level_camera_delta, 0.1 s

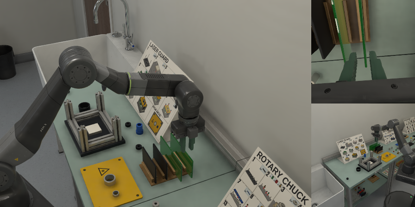R 102 917 1047, 0 100 0, 92 0 40, 22. Base. Camera 1923, -1 57 82, 100 1 0

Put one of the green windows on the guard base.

R502520501500500500500
